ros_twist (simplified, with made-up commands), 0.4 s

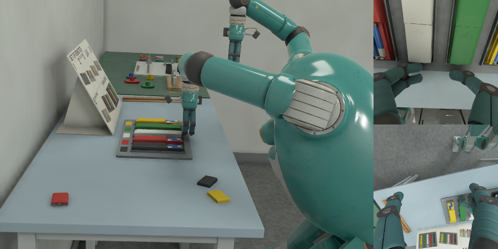R 283 -421 230, 0 0 -100, 0 100 0, 126, tips 0 -75 146, 12 74 147, -12 74 147. L 418 -239 18, 0 0 -100, 18 -98 0, 47, tips 0 33 130, 12 -31 131, -12 -31 131. Base. Camera 255 1369 537, 10 -95 -29, -99 -12 6

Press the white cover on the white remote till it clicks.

right_twist: {linear: {x: 0.000, y: 0.000, z: 0.000}, angular: {x: 0.00, y: 0.00, z: 0.00}}
right_gripper: {position: 0.126}
right_thumb: {thumb_x: 0.000, thumb_y: 0.000, thumb_z: 0.000}
right_index: {index_x: 0.000, index_y: 0.000, index_z: 0.000}
right_middle: {middle_x: 0.000, middle_y: 0.000, middle_z: 0.000}
left_twist: {linear: {x: 0.011, y: -0.023, z: -0.001}, angular: {x: 0.00, y: 0.00, z: 0.00}}
left_gripper: {position: 0.047}
left_thumb: {thumb_x: 0.000, thumb_y: 0.000, thumb_z: 0.000}
left_index: {index_x: 0.000, index_y: 0.000, index_z: 0.000}
left_middle: {middle_x: 0.000, middle_y: 0.000, middle_z: 0.000}
cmd_vel: {linear: {x: 0.000, y: 0.000}, angular: {z: 0.000}}
